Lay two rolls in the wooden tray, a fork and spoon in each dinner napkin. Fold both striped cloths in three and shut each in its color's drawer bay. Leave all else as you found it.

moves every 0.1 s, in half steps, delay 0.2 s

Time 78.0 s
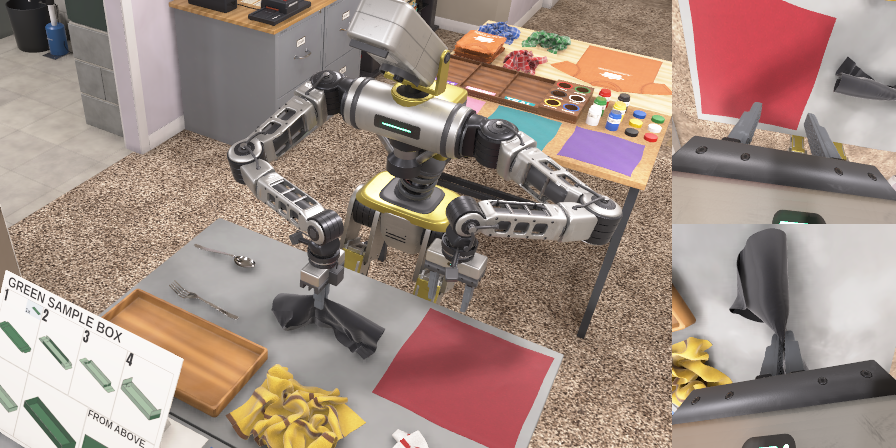C538 R506773530500600500551500586003e461716587 L571748507500600500413500550060e640703524

R487460493
R485462494
R488470494
R492478496
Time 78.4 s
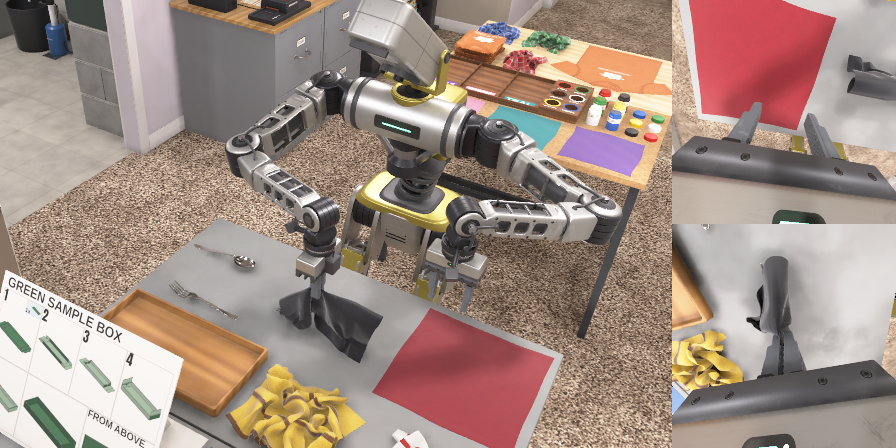C538 R503764529500600500551500586003e460712587 L571748507500600500413500550060e640703524

R495488497
hold
hold
hold
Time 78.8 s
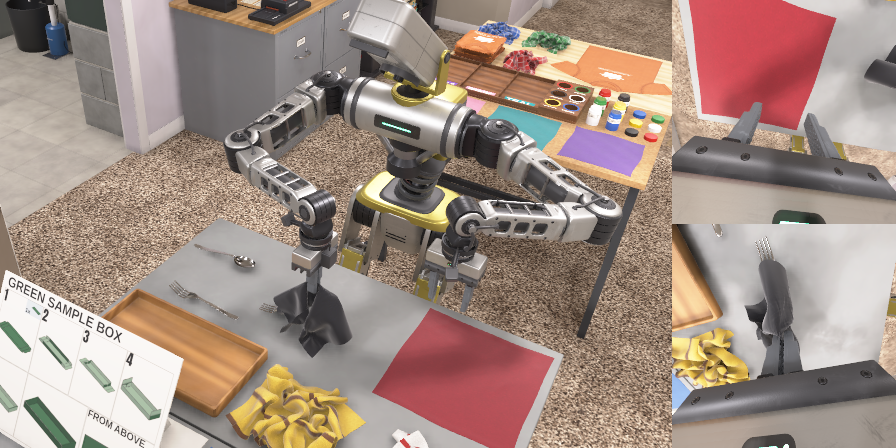C538 R502761528500600500551500586003e459710586 L571748507500600500413500550060e640703524

hold
hold
hold
hold
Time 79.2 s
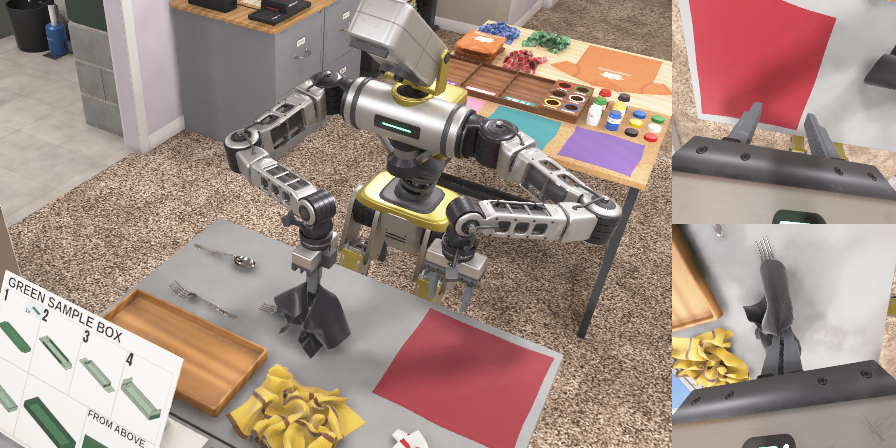C538 R502761528500600500551500586003e459710586 L571748507500600500413500550060e640703524

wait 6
R498506501
R497510502
R494516505
R492522506
R492524506
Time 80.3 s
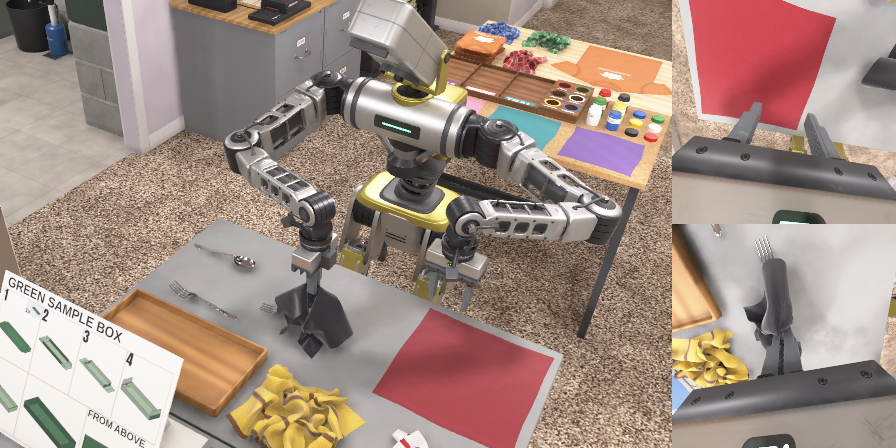C538 R501763528500600500551500586003e459711587 L571748507500600500413500550060e640703524

R492524506
R491522505
R489522506
R491522507
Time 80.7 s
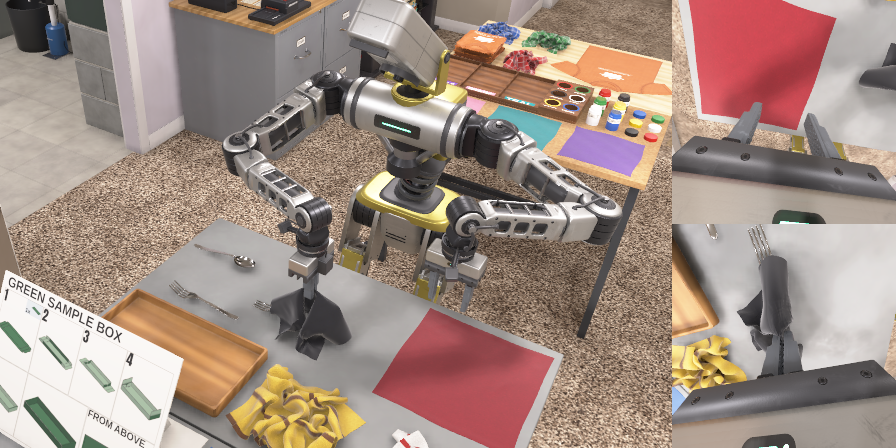C538 R499768530500600500551500586003e458714589 L571748507500600500413500550060e640703524

R491520507
R489520509
R489520509
R489522509
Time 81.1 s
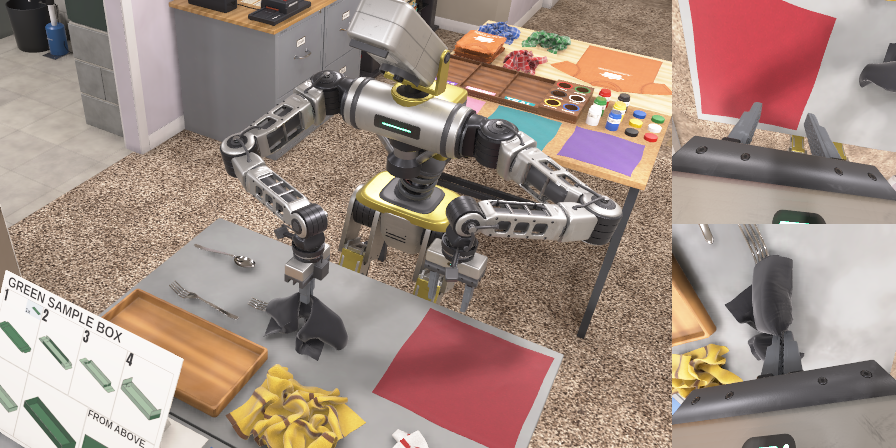C538 R497773531500600500551500586003e456716591 L571748507500600500413500550060e640703524

R489522509
R489520509
R491520507
R489522509
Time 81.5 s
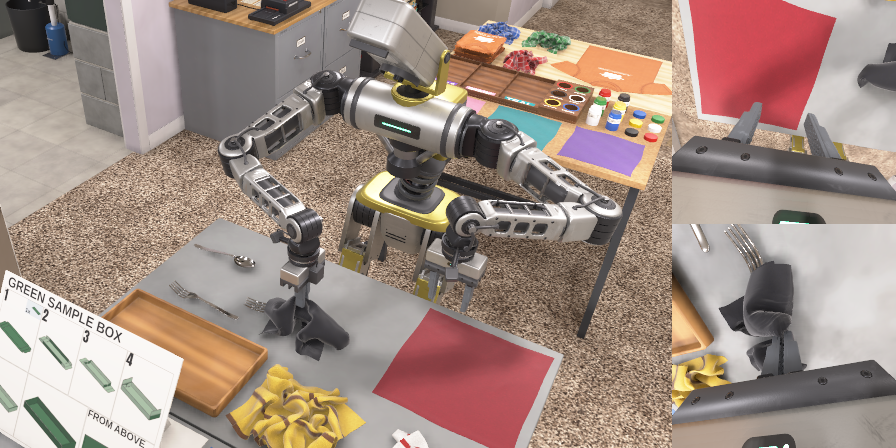C538 R495778533500600500551500586003e454718593 L571748507500600500413500550060e640703524

R489522509
R490520510
R490518510
R489520509
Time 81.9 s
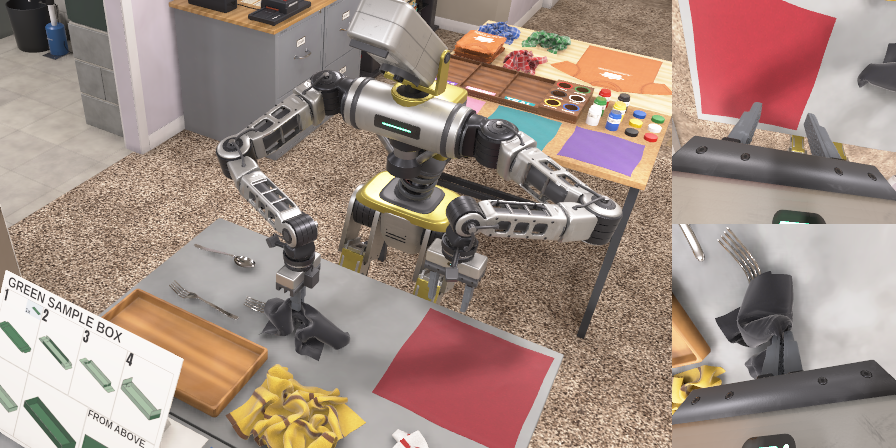C538 R492782535500600500551500586003e453720595 L571748507500600500413500550060e640703524

R489522509
R491518507
R491518507
R492518506
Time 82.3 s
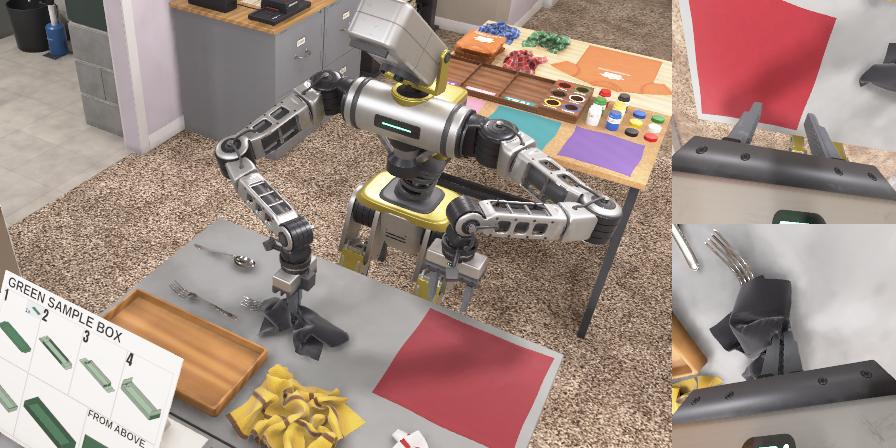C538 R491785537500600500551500586003e452721597 L571748507500600500413499550060e640703524

hold
hold
hold
hold
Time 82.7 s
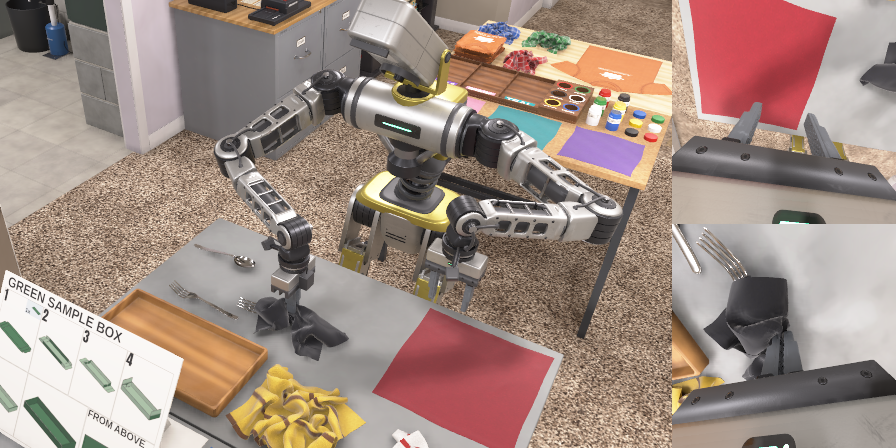C538 R490786537500600499551501586003e451721598 L571748507500600500413499550060e640703524

hold
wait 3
R498514504502500499515
R498512504502500499510
R498512504
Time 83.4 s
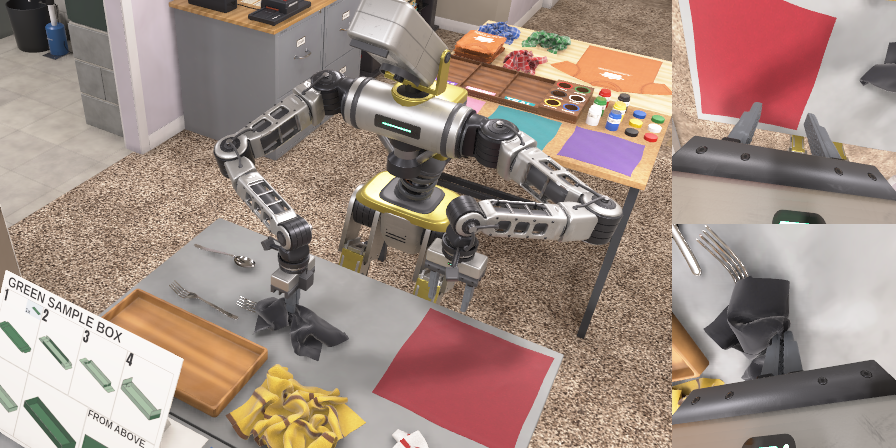C538 R490785537500600499551501586017e451721598 L571748507500600500413499550060e640703524

R500506503504500499508
R500502503
R500498500500500500511 L500500500
R500496500
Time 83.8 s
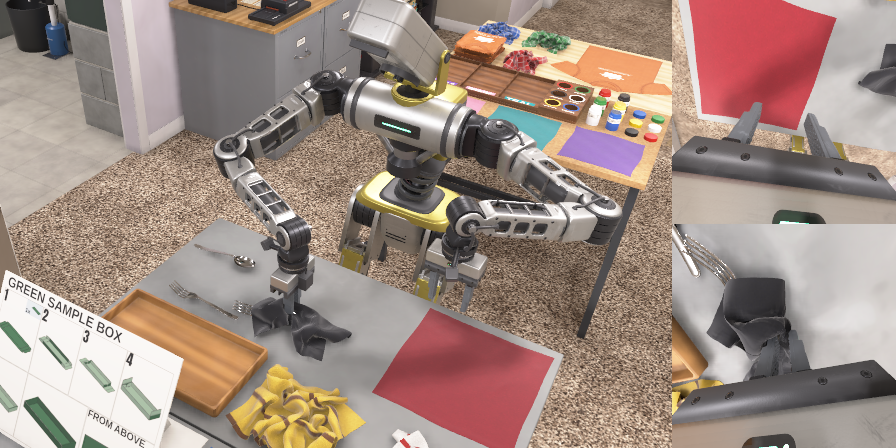C538 R490786538500600501551500586021e451721598 L571748507500600500413500550060e640703524

hold
hold
hold
R500484500
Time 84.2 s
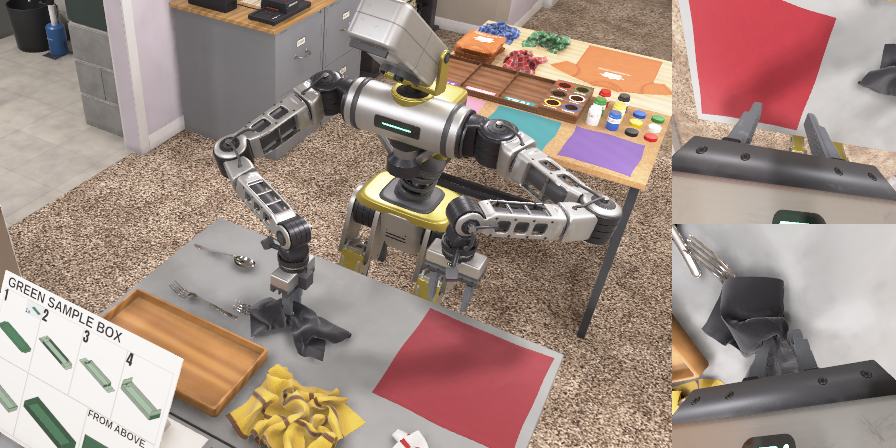C538 R490785538500600500551500586026e451721598 L571748507500600500413500550060e640703524

R500468500500500500505
R500450500
R498438501502498499508
R487434506500492500500
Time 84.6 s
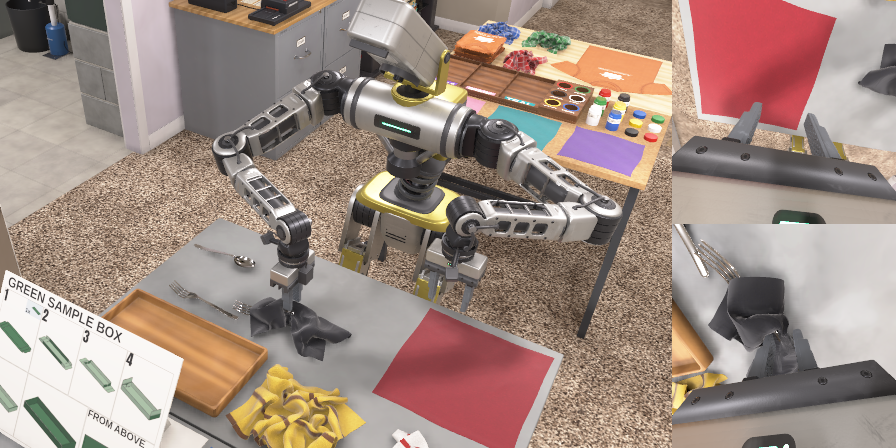C538 R490779538500600500551500586031e450718598 L571748507500600500413500550060e640703524

R474440513500484500500
R464450519502476499500
R458460521502472499504
R453468522500470500500
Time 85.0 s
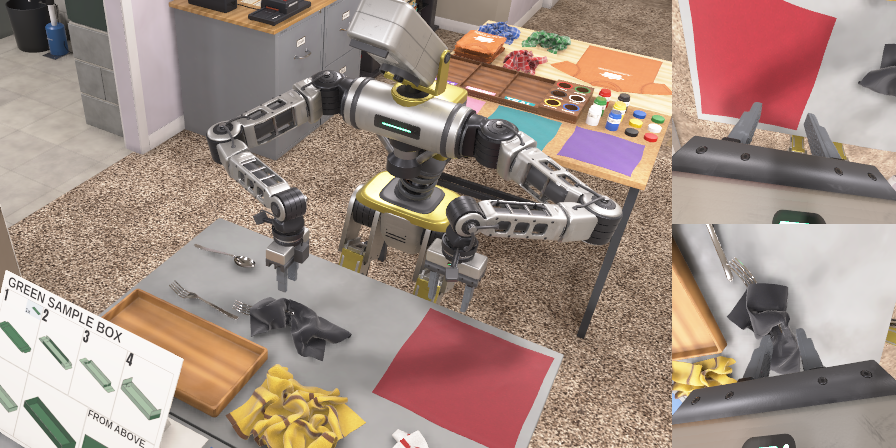C538 R485765540500600500541500591034e446711601 L571748507500600500413499550060e640703524

R453476524500470500500
R451482526500470500500
R453484524500468500500
R452488523501468502500
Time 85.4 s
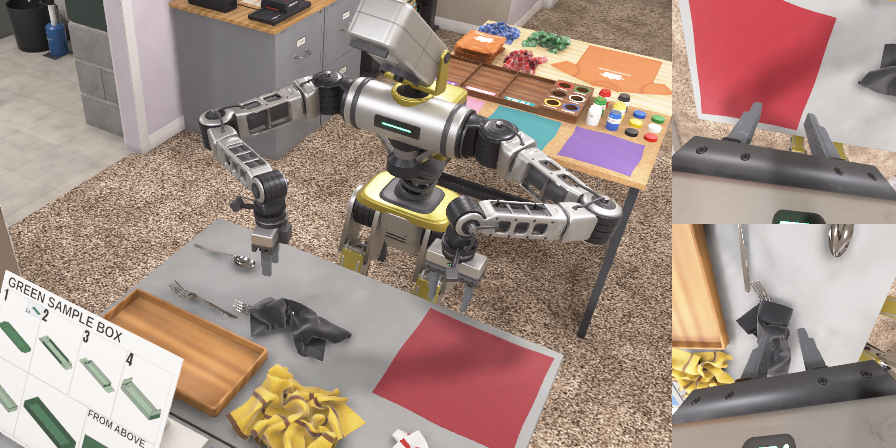C538 R474759546500600500519500598038e440708609 L571748507500600500413499550060e640703524

R452494523501470502505
R461498518500476500500
R473498514500484500497
R486500508500492500500
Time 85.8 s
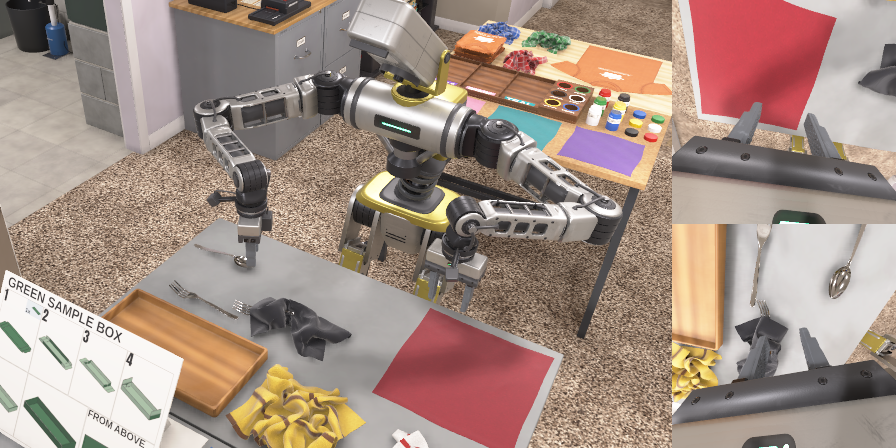C538 R464758550500600500497500600043e437706617 L571748507500600500413499550060e640703524

R496500501
hold
hold
hold
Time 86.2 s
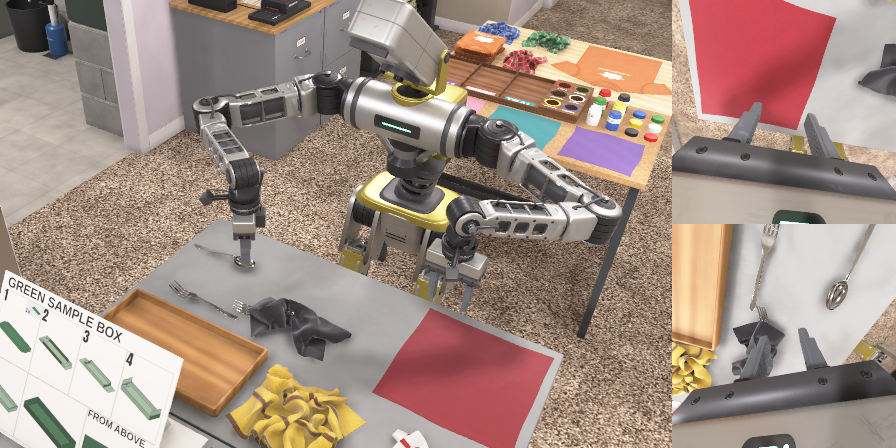C538 R462758551500600500493500600040e436706618 L571748507500600500413500550060e640703524

hold
L486506498500498500503
R500500497500498500500 L469510499500496500493
R499502496502496499500 L450516498502494499500
R498502494502494499500 L436522497500494500495
R498502494500492500500 L432526498500494500500
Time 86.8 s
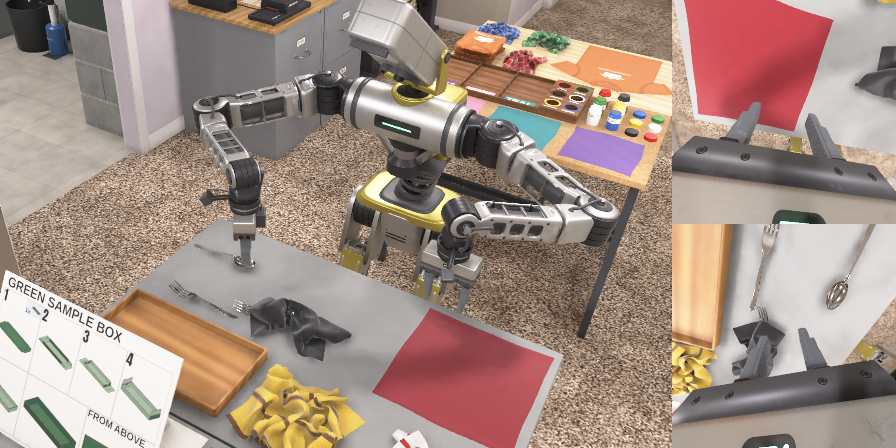C538 R462758551500600500492500600040e436706618 L566749507500600500412500548053e634705521

R499502493500490500500 L430526499500492500496
R500504490500488500500 L430528499500492500500e437508481
R499504488500486500500 L432528498498492501497
R499506488500484500500 L435528498498492501500
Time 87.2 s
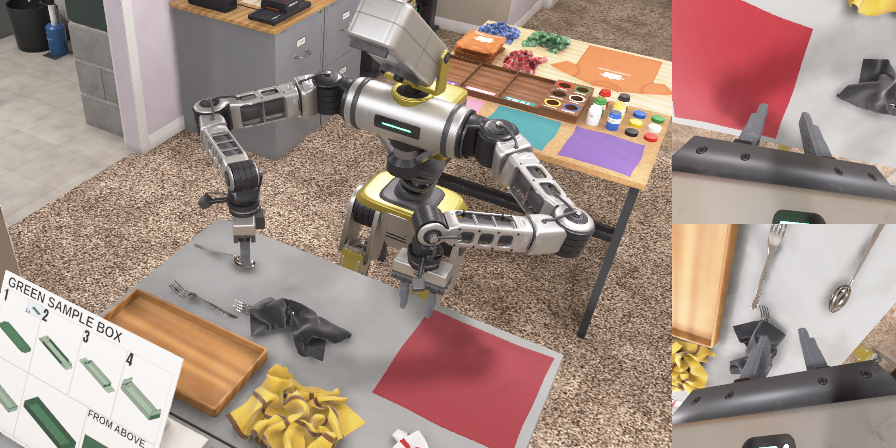C538 R462758549500600501485499599040e437707616 L551755507500600501410500543045e620708516

R499506488498482501500 L433530499500492500496
R497508487500480500500 L433530499500492500500
R498508484500480500500 L433530499498492501500
R500508484500478500500 L434532501498492501500
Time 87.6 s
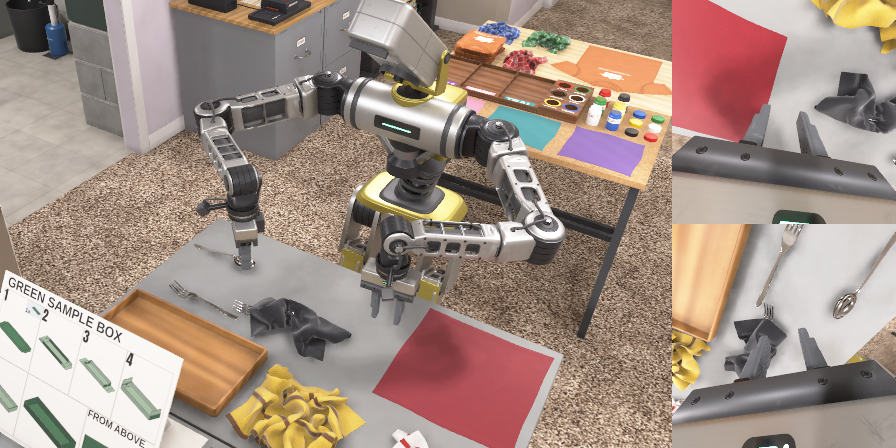C538 R462759547500600500473500596040e438707614 L536762506501600501407500538038e606711514

R499508483500476500503 L436534502498490501495
R496508482500476500500 L436534502500490500500
R498510481500472500493 L437532501500490500500
R498512478500470500500 L440530502498492501500
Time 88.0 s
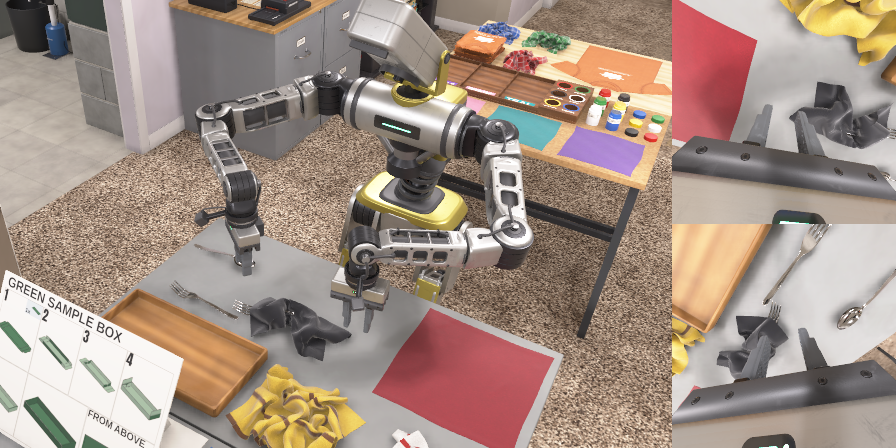C538 R461761543500600501456499590043e439708611 L522769506500600501405500531033e591715515

R498514478500468500500 L446530502498492501497
R498514478500468500497 L453532502498492501500
R498514478500468500496 L464532500500494500500
R501514479500468500500 L479532499e479506512
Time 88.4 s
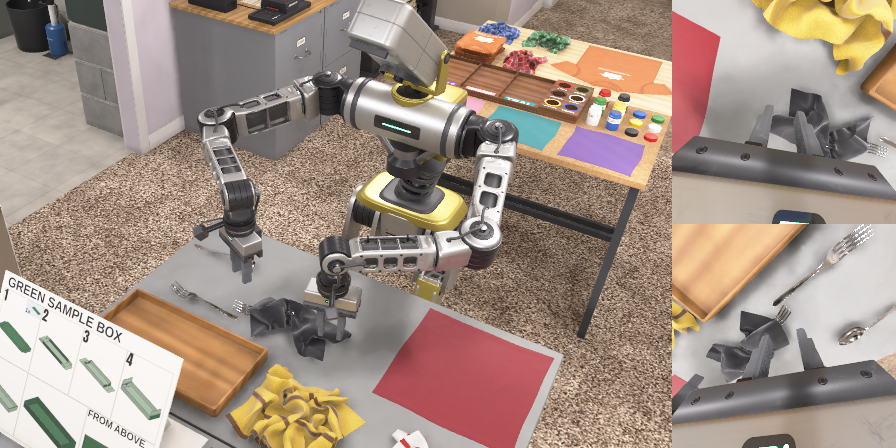C538 R461764538500600501437499577032e442708607 L509776507501600500403500525030e578718519

R501514479498468501500 L492532499
R504514479498466501500 L499530498500498503500
R505514478500468500500 L500528500
R505512481500474500500 L500522500500500500500
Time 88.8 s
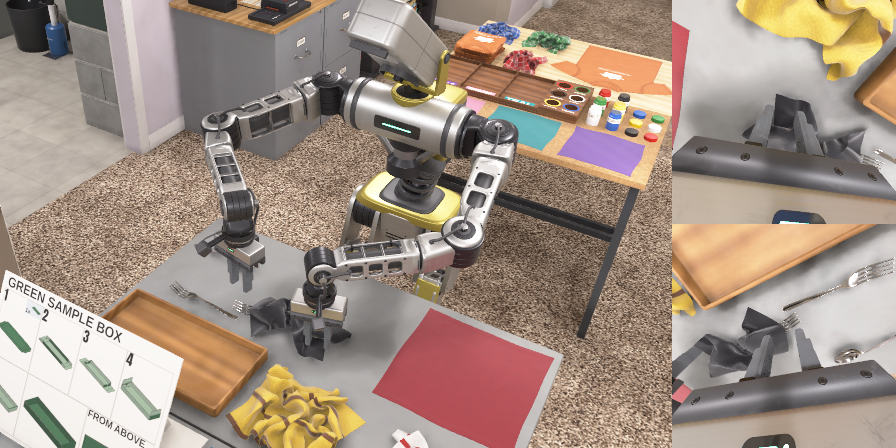C538 R461767534499600501419499559031e444709603 L505783507501600501403500523030e575720521

R503510488499482498503 L501518502
R501506494
R502500499500498500500
hold
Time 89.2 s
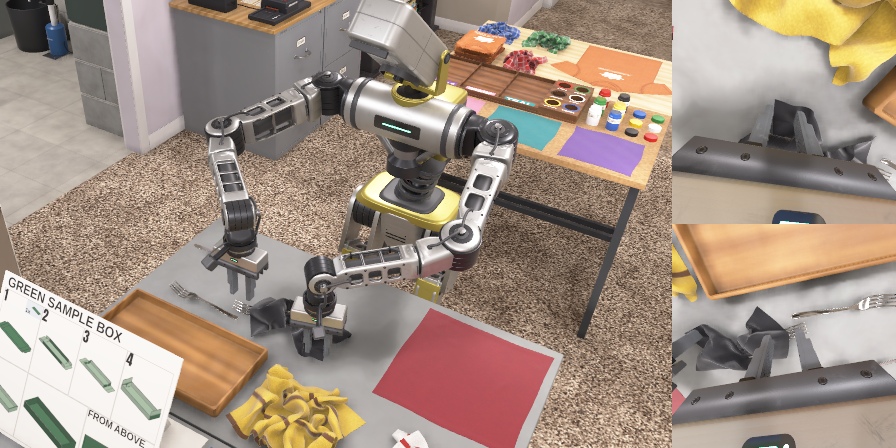C538 R462770530500600500410500544031e446710600 L505788507500600501402500522030e575722522

R500500500500500500503
R500500500500500500496
hold
hold
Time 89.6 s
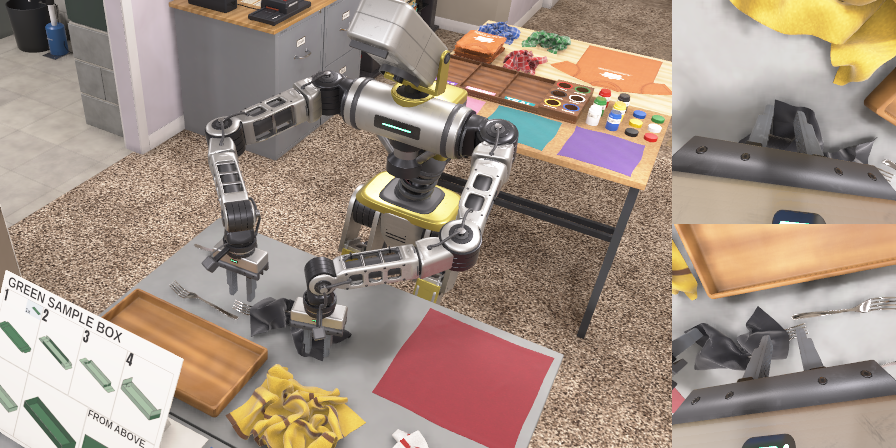C538 R462770530500600501410500544030e446710600 L505787507500600501402500522030e575722522

hold
L499504498
L496508498
L497508500
L497508500
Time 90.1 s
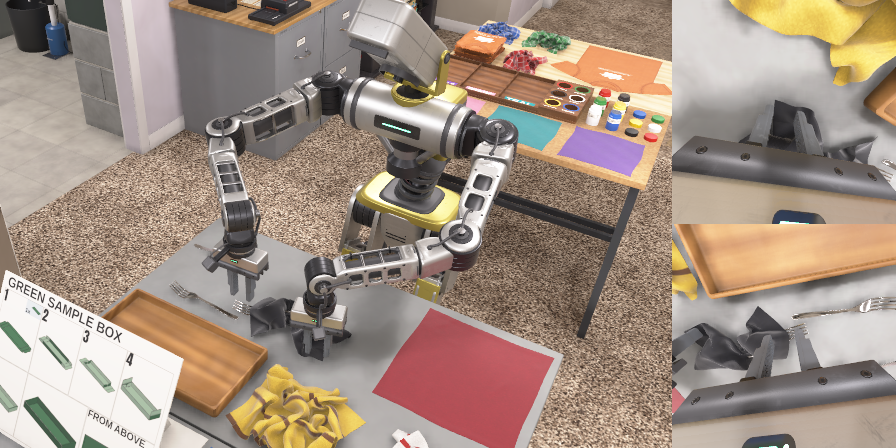C538 R462769530500600501410500544030e446710600 L505788507500600501402500522030e574722522

hold
hold
hold
hold
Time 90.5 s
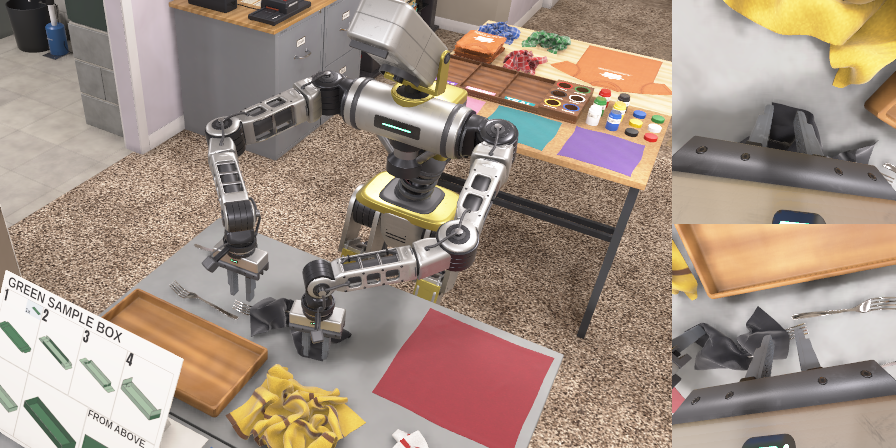C538 R462769530500600501410500544030e446710600 L504789507500600501402500522030e573723523

L502502499
L500504500
L500506500
L500506500
L500508500
hold
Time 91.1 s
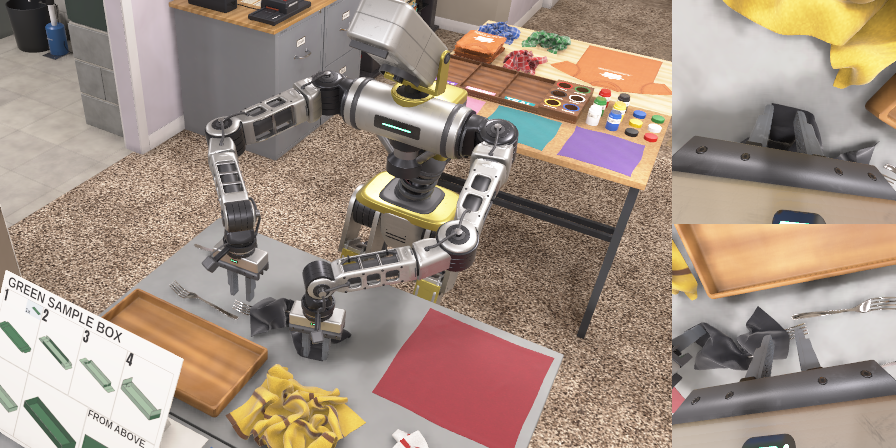C538 R462769530500600500410500544030e446710600 L504790507500600501402500522030e573723523

L500508500500500500494
hold
hold
hold
L500508500500500500496
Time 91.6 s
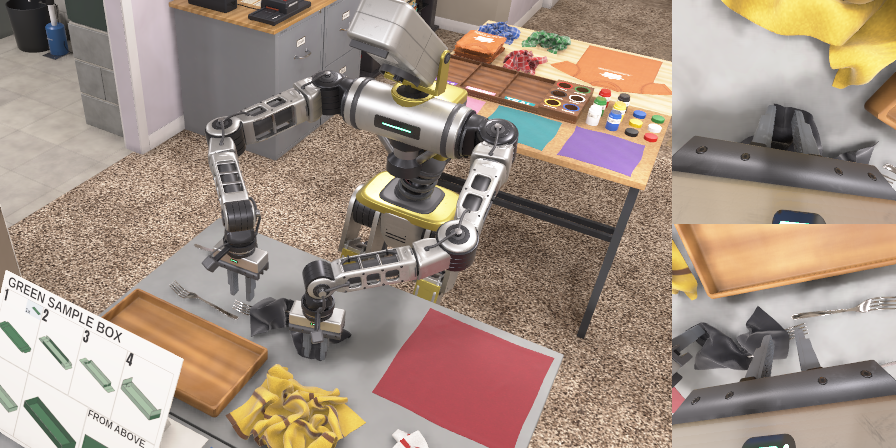C538 R462769530500600501410500544030e446710600 L504790506500600500403500522024e573723523

L498508501
hold
hold
L500508500502500499496
L498506501
